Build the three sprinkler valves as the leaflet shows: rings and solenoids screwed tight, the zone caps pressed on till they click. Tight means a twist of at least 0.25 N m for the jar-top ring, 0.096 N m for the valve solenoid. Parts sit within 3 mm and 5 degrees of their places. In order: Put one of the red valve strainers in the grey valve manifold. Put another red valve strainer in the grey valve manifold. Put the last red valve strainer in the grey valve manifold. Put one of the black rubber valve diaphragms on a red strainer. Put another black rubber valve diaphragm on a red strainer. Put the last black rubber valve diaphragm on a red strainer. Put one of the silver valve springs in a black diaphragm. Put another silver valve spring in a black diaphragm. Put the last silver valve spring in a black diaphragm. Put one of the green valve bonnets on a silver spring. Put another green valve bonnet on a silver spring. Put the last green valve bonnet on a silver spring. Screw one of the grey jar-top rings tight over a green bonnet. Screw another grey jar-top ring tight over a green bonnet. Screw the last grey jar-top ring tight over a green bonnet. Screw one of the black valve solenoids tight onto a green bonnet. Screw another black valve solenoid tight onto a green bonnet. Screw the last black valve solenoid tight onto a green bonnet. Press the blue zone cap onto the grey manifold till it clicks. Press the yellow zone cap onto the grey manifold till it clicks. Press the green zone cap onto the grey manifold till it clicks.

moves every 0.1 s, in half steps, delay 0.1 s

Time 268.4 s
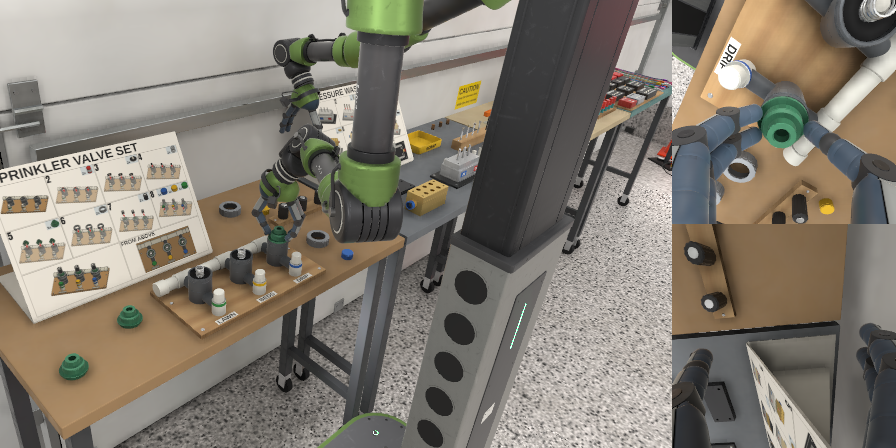C530 R491657639500600500427500568126t500425646i512574647m488574647e537570596 L483675535503600500402503522038t500527645i512472647m488472647e522609449

hold
Lt500502500
hold
Lt500501500
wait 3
L501496498
L500492500
L500484500
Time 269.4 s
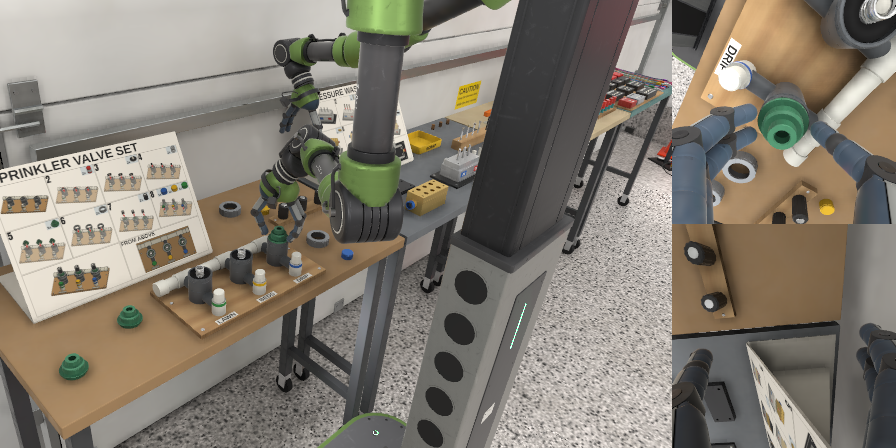C530 R491657639500600500427500568126t500425646i512574647m488574647e537570596 L483675535503600500402503522048t500533645i512468647m488468647e522609448

L501476498
L501470498
L501466498
L503466499
L503468499
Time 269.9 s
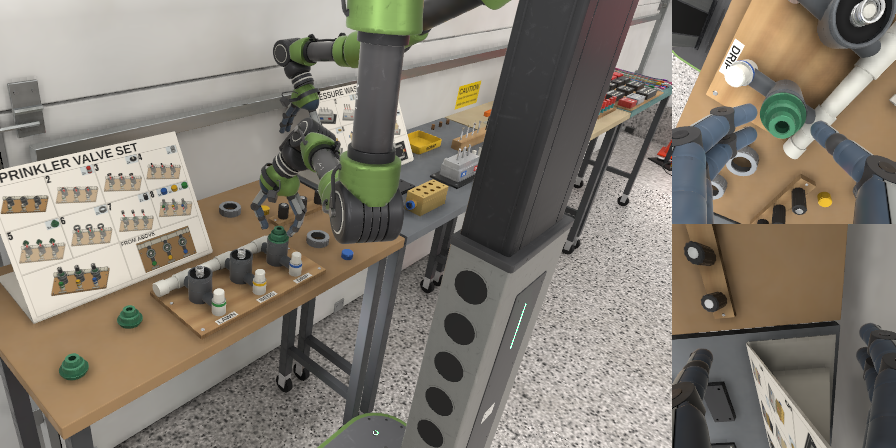C530 R491657639500600500427500568126t500425646i512574647m488574647e537570596 L483671535503600500402503522048t500533645i512468647m488468647e523609448

L503474499
L501482498
hold
L501494498
hold
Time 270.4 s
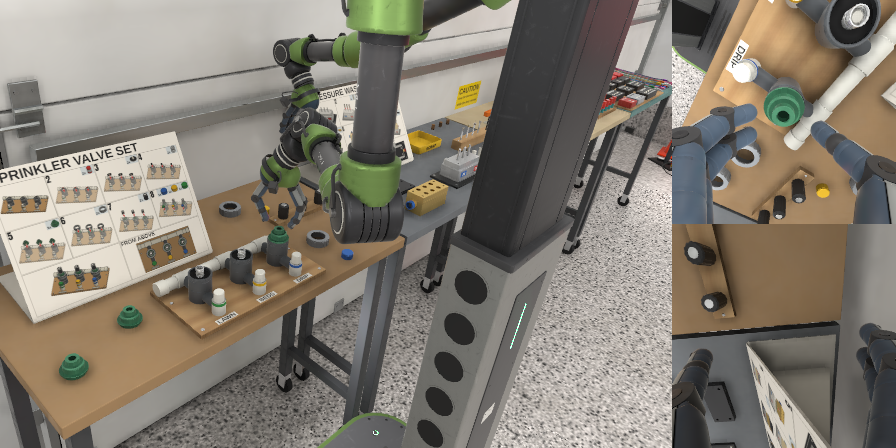C530 R491657639500600500427500568126t500425646i512574647m488574647e537570596 L483666535503600500402503522048t500533645i512468647m488468647e523609448

hold
hold
L493500492500496500500
L484500484500490500500
L472498472500484500500
L462498462500476500500
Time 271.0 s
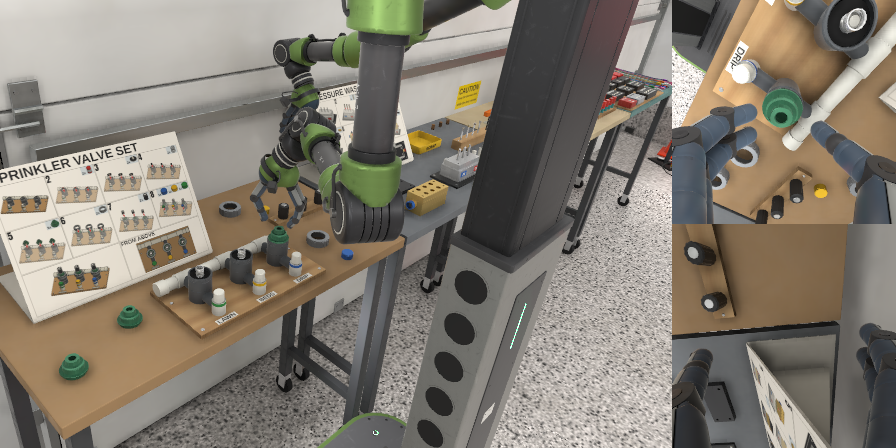C530 R491657639500600500427500568126t500425646i512574647m488574647e537570596 L482666534503600500402503520048t500533645i512468647m488468647e523609448

L447498451498470499500
L437500441498464499500
L426502432499464502500
L420504426499466502500
L415506423499468502500
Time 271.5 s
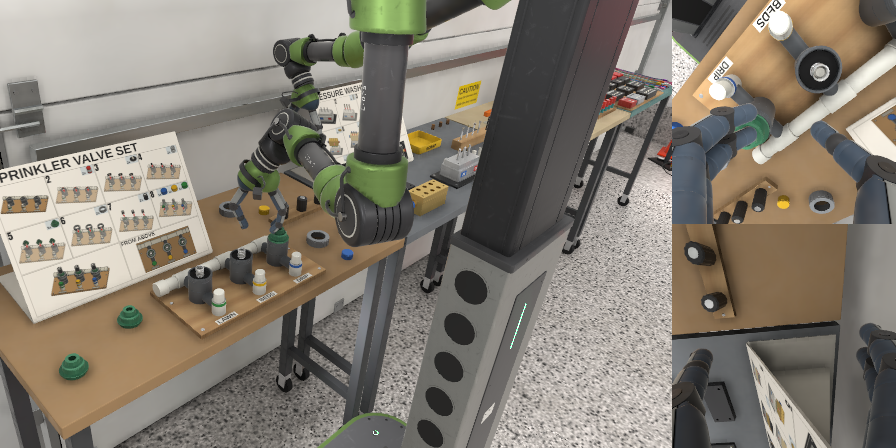C530 R491657639500600500427500568126t500425646i512574647m488574647e537570596 L470666523504600500400504497048t500533645i512468647m488468647e527609447

L414506421499470502500
L412506420499470502500
L413506418499472502500
L413506418499472502500
L415506419499472502500
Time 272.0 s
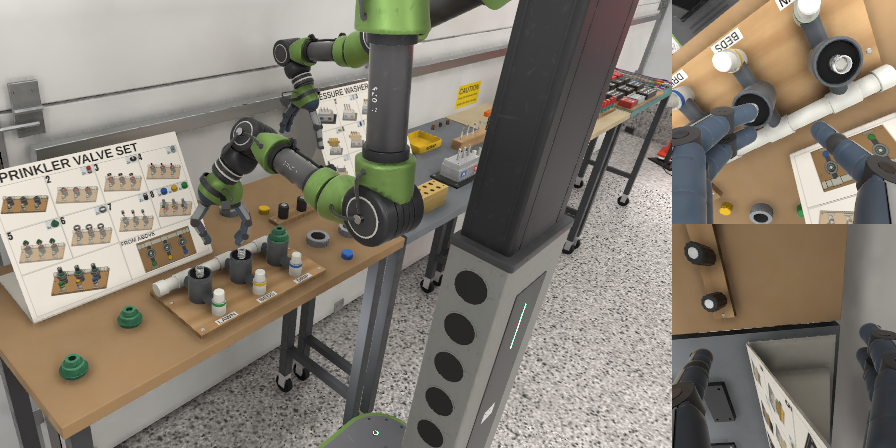C530 R491657639500600500427500568126t500425646i512574647m488574647e537570596 L454667509504600501403504478048t500533645i512468647m488468647e530609451

L417504420499470502500
L418506418499470502500
L415506419499470502500
L414510421497472501500
L417520424497476501500
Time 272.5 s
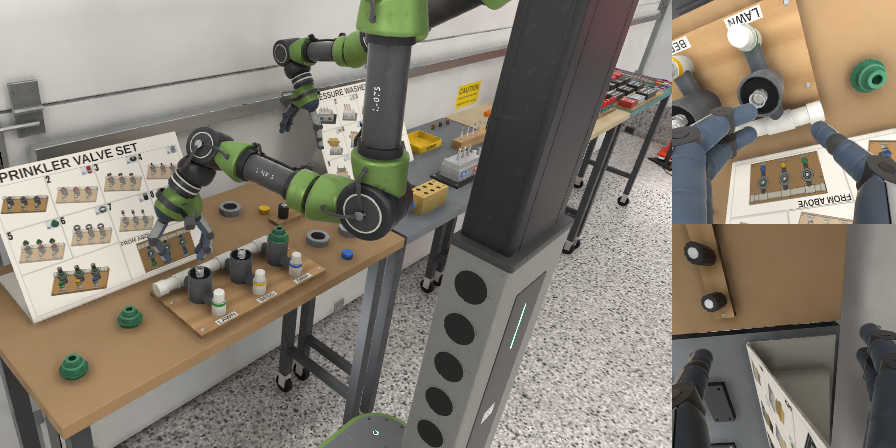C530 R491657639500600500427500568126t500425646i512574647m488574647e537570596 L436669493504600502409505458048t500533645i512468647m488468647e526610458

L425532429497482501500
L438546439
L449554452
L459554463
L465550468
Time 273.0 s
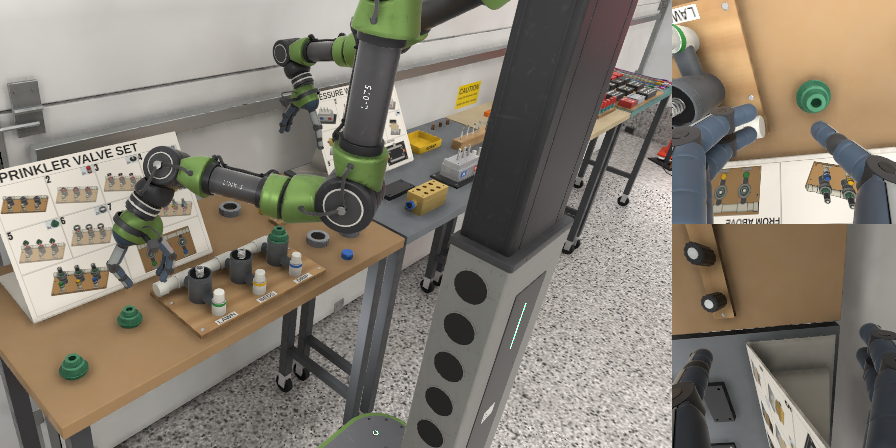C530 R491657639500600500427500568126t500425646i512574647m488574647e537570596 L421676479504600502415505447048t500533645i512468647m488468647e517610463

L472542472
L478534478
L487522486
hold
hold
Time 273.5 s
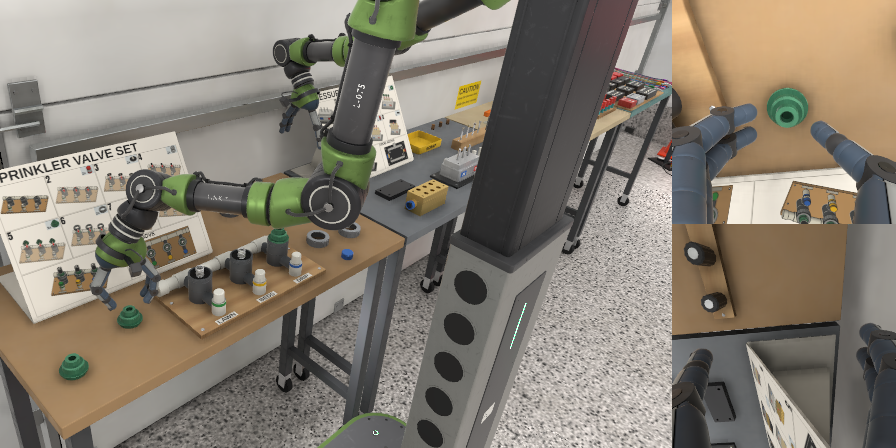C530 R491657639500600500427500568126t500425646i512574647m488574647e537571596 L415685474504600501415504447048t500533645i512468647m488468647e511610464

L501498498
hold
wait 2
L501506498
L501516498
L501524498
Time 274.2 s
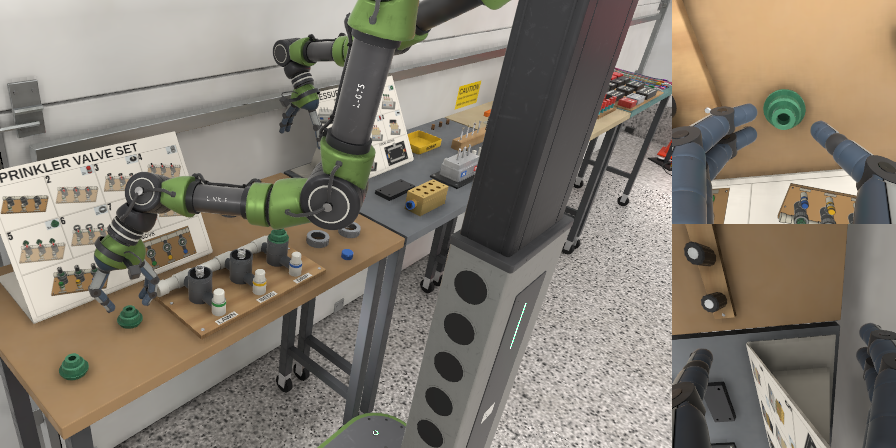C530 R491657639500600500427500568126t500425646i512574647m488574647e537570596 L415686474504600501415504447048t500533645i512468647m488468647e511610464

L501528498
L501528498
L503526499
L503520499
L503514499
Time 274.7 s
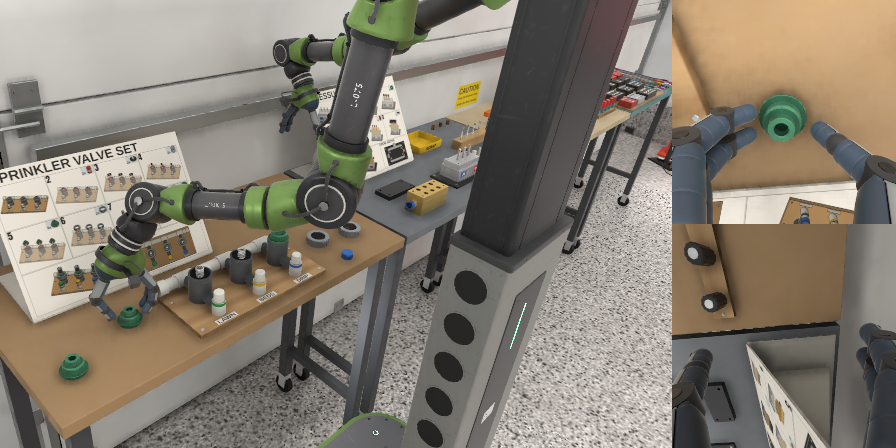C530 R491657639500600500427500568126t500425646i512574647m488574647e537570596 L415692473504600501415504447048t500533645i512468647m488468647e509610464

hold
hold
hold
hold
Lt500492500i500508500m500509499
Lt500488500i500512500m500513499
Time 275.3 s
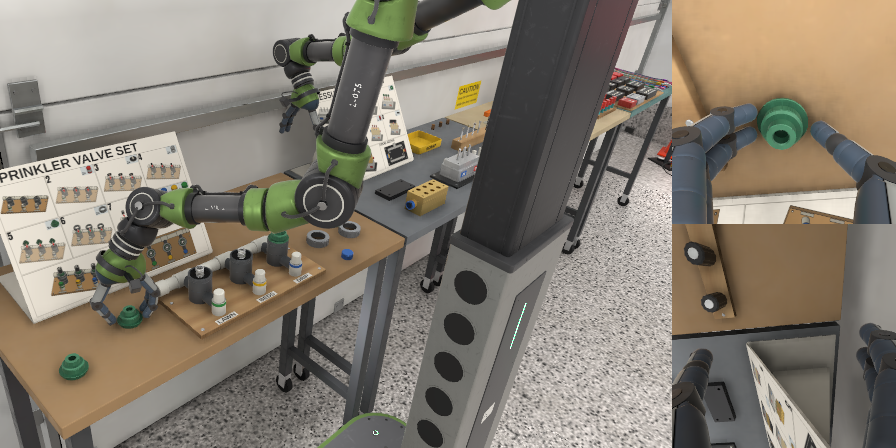C530 R491657639500600500427500568126t500425646i512574647m488574647e537571596 L415693473504600501415504447047t500533645i512468647m488468647e508610464

Lt500488500i500512500m500513500
Lt500492500i500508500
Lt500497499i500501499m500502499
Lt500493497i500504498m500505497
Lt500490496i500507497m500508496
Lt500493497i500506498m500507497
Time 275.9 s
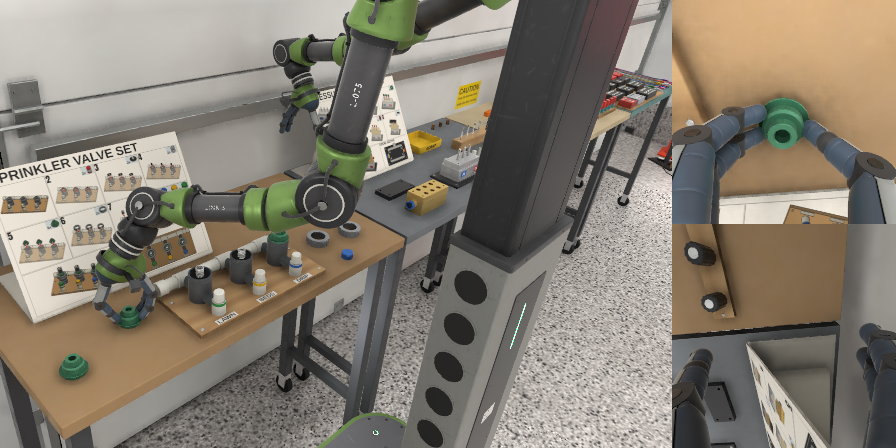C530 R491657639500600500427500568126t500425646i512574647m488574647e537570596 L415693473504600501415504447031t500524646i512476647m488476647e508610464

Lt500495498i500505498m500506498
Lt500496499
hold
hold
hold
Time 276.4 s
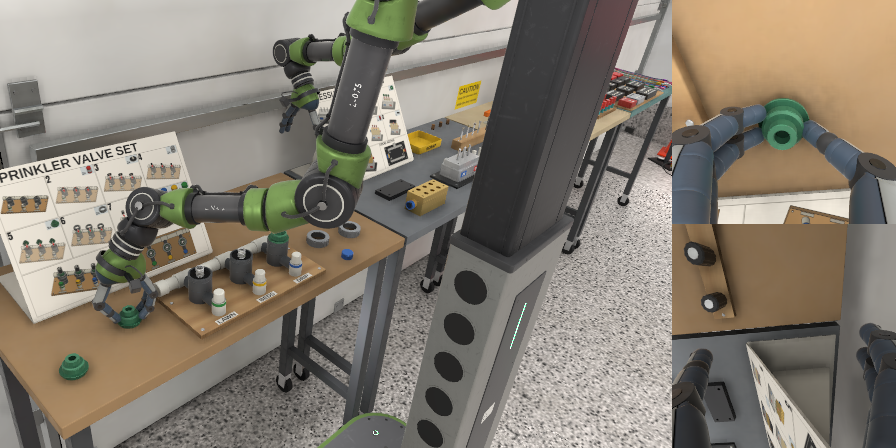C530 R491657639500600500427500568126t500425646i512574647m488574647e537570596 L415693473504600501415504447031t500524645i512476646m488476647e508610464

hold
L502498501
hold
Lt500493498m500507498
hold
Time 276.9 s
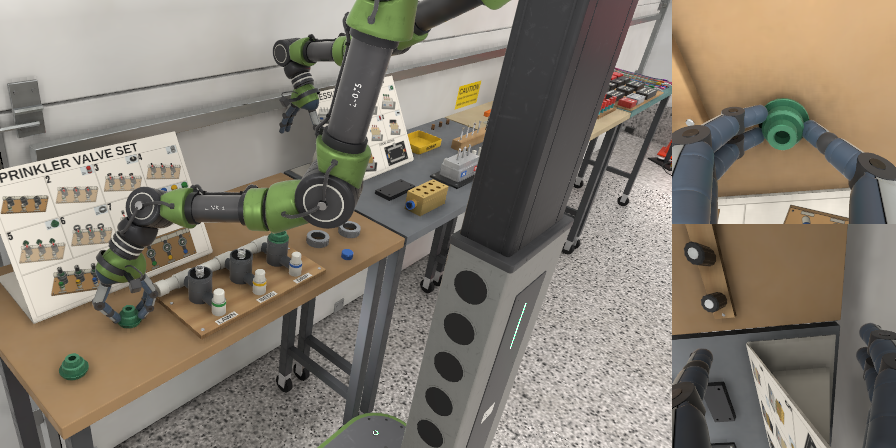C530 R491657639500600500427500568126t500425646i512574647m488574647e537571596 L415693474504600501415504447030t500524645i512477646m488476647e508610464

hold
L501484498
L501470498
L504450500
L512438503
L524430511
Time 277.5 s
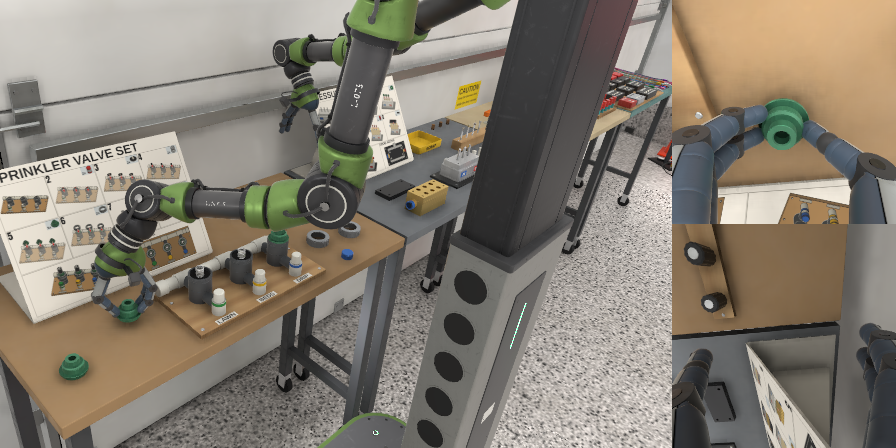C530 R491657639500600500427500568126t500425646i512574647m488574647e537570596 L415688474504600501415504447030t500524645i512477646m488476647e510610464

L535426523
L545426530
L550426533t500492498i500505499m500509498
L556430535501498498500t500491498i500506499m500510498
L559436538m500510497
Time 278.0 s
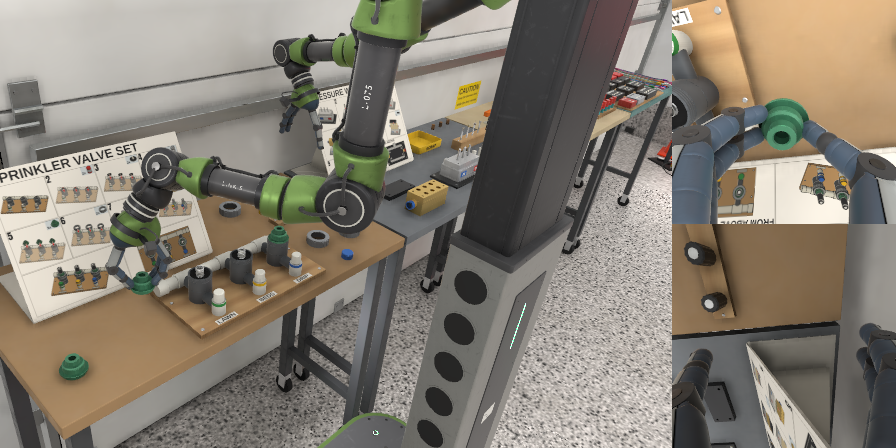C530 R491657639500600500427500568126t500425646i512574647m488574647e537570596 L422673479503600501415503447030t500523645i512477646m488476647e517610462

L564456546i500507499m500511497
L570476552
L572492555t500491497
L576498557
L575500559t500492498i500505498m500509497
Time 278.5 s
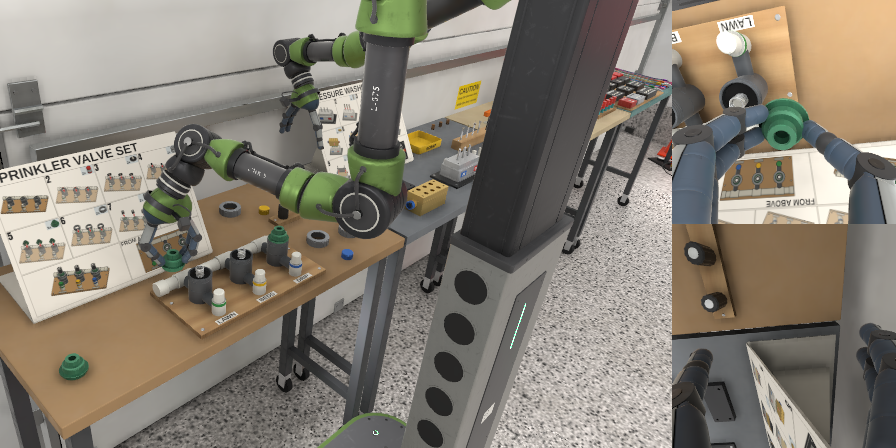C530 R491657639500600500427500568126t500425646i512574647m488574647e537570596 L436666489504600501415504447029t500523645i512478646m488476647e525610459

L575500559t500492498i500506498m500510497
L572500560t500491498
L573500558
L571498557
L570498554
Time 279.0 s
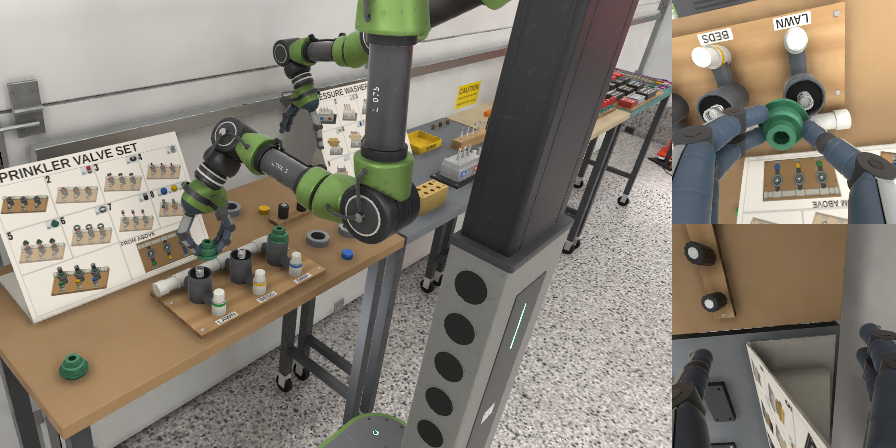C530 R491657639500600500427500568126t500425646i512574647m488574647e537570596 L450667501503600501415504447028t500523645i512478646m488477646e529610453

L565500551
L557504549
L549508544
L538512538
L526514527
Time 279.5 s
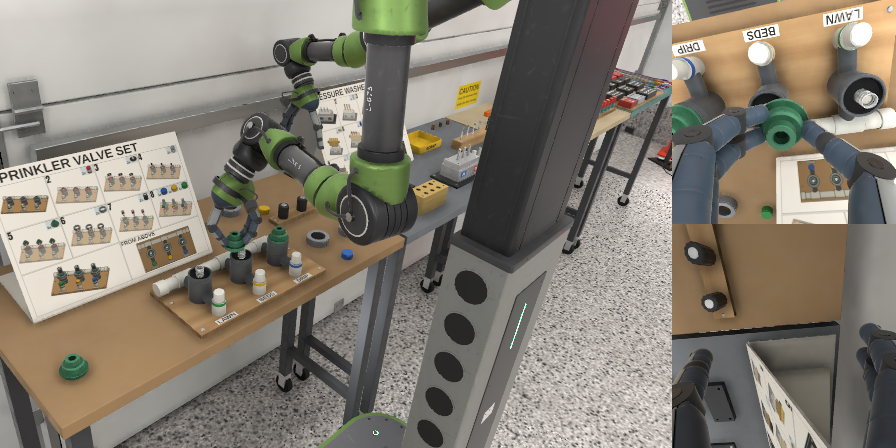C530 R491657639500600500427500568126t500425646i512574647m488574647e537570596 L462667512503600501415504447028t500523645i512478646m488477646e527609451

L516516516
L509512508
hold
hold
hold
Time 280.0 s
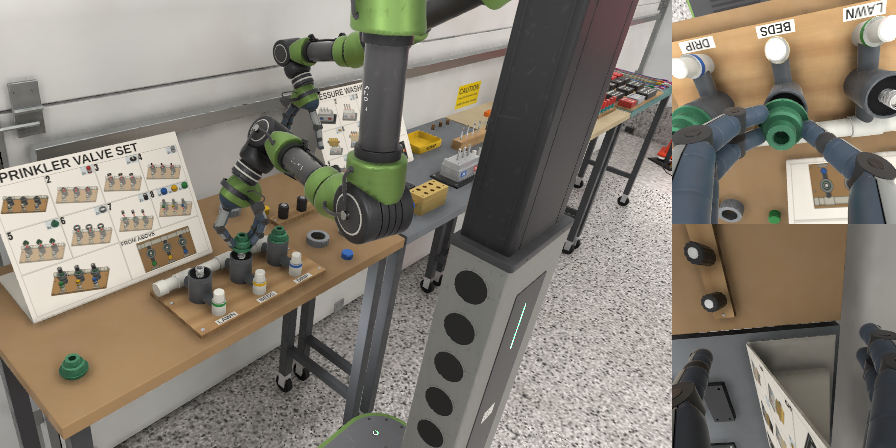C530 R491657639500600500427500568126t500425646i512574647m488574647e537570596 L465670515504600501415504447028t500523645i512478646m488477646e526610451

hold
L499502497
L499506497
L499510497
L499512497
L499510497
L501508498
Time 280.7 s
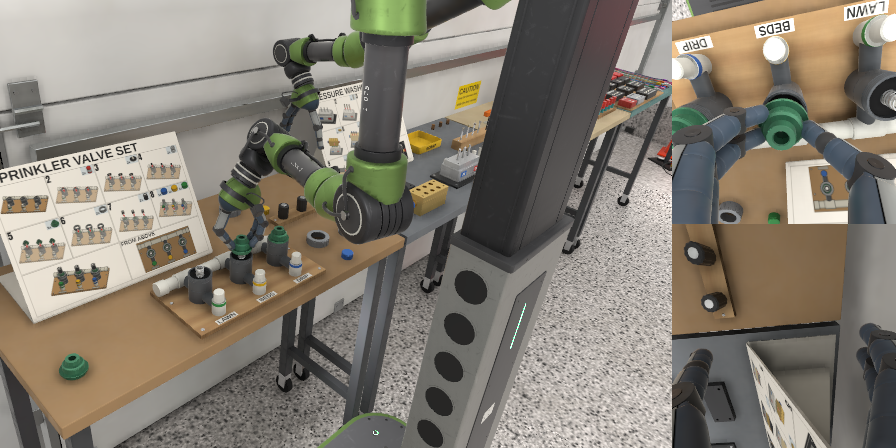C530 R491657639500600500427500568126t500425646i512574647m488574647e537570596 L465672515504600501415504447028t500523645i512478646m488477646e526610451

L501506498
hold
L501502498
hold
hold
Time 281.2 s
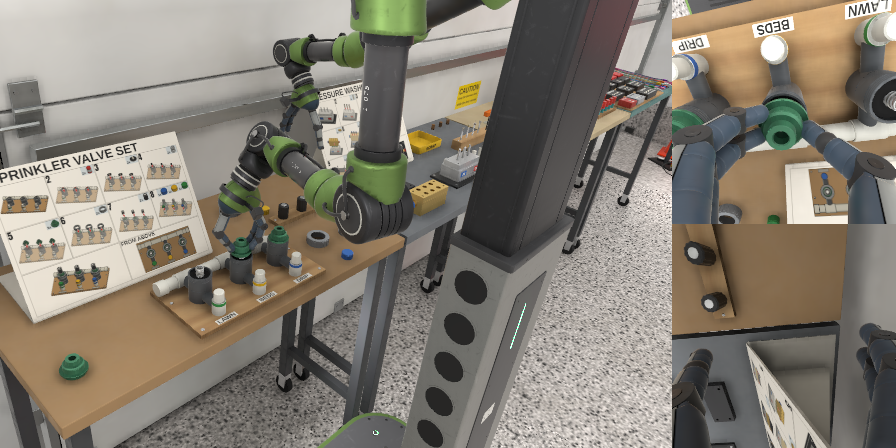C530 R491657639500600500427500568126t500425646i512574647m488574647e537570596 L464673515504600501415504447028t500523645i512478646m488477646e526610451

hold
L504500498
L504502498
L504502498
L504502498
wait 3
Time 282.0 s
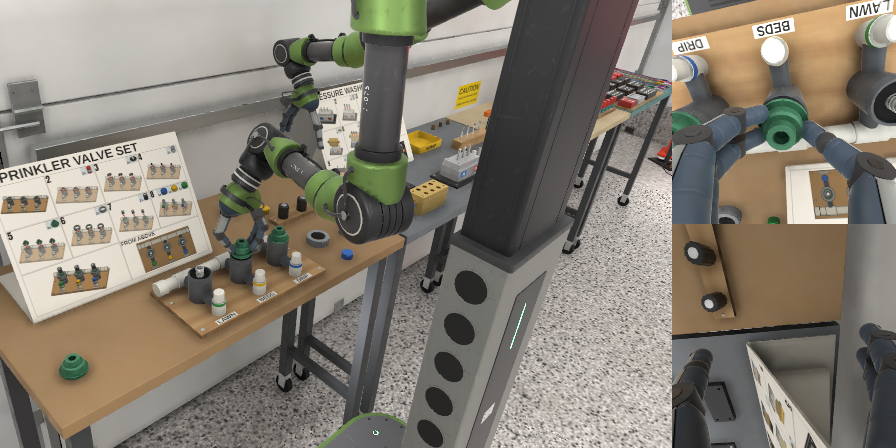C530 R491657639500600500427500568126t500425646i512574647m488574647e537570596 L465674514504600501415504447028t500523645i512478646m488477646e526610451

L503500499
L503502499
L503504499
L500504500
L500504500
L501504498
L501504498
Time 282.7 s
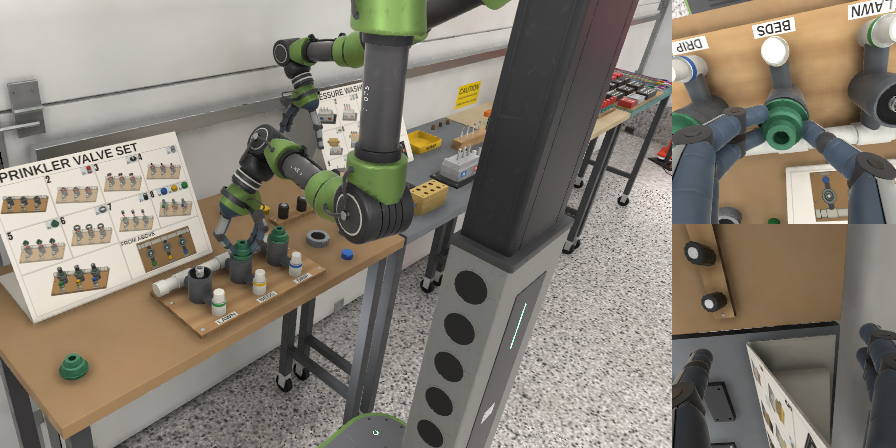C530 R491657639500600500427500568126t500425646i512574647m488574647e537570596 L465675514504600501415504447028t500523645i512478646m488477646e526610451

L501504498
hold
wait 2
Lt500493498i500505499m500506499
Lt500498500i500502500m500502500
L502500497t500501500i500499500m500499500
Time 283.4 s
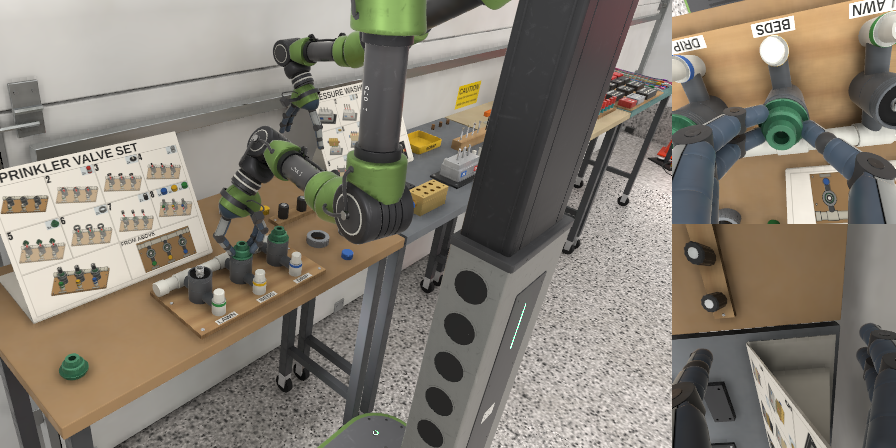C530 R491657639500600500427500568126t500425646i512574647m488574647e537570596 L465675514504600502415504447028t500523645i512478646m488477646e526610451

Lt500502500i500498500m500498500
Lt500503500i500497500m500497500
Lt500504500i500496500m500495500
Lt500508500i500492500m500491500
hold
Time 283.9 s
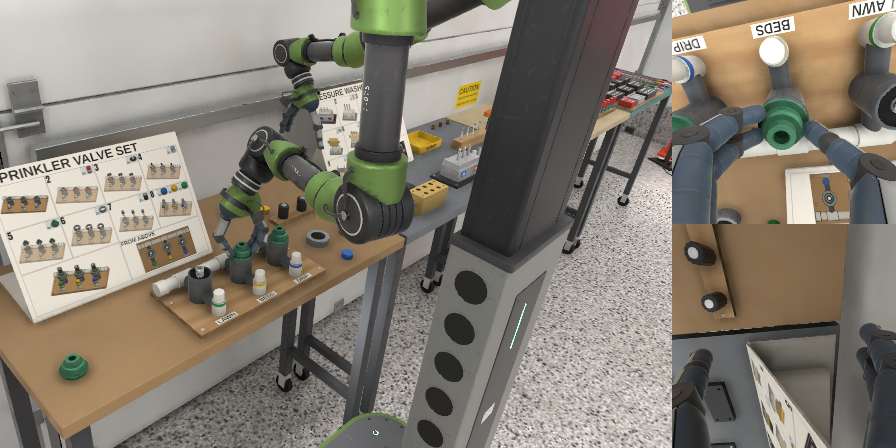C530 R491657639500600500427500568126t500425646i512574647m488574647e537570596 L465676514504600502415504447037t500527645i512474647m488473647e526610451

Lm500496500
hold
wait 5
L501496498
L501492498
L501482498
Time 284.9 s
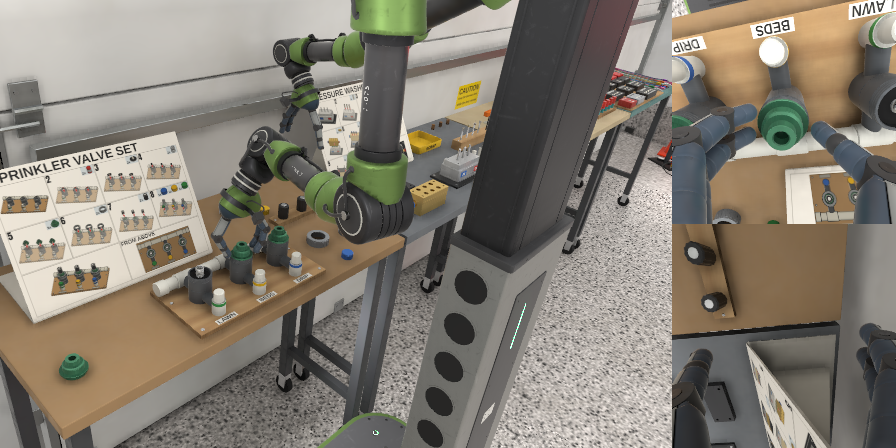C530 R491657639500600500427500568126t500425646i512574647m488574647e537570596 L465675514504600502415504447048t500533645i512468647m488468647e526610451

L502476501
L502468501
L502466501
L501466498
L501468498
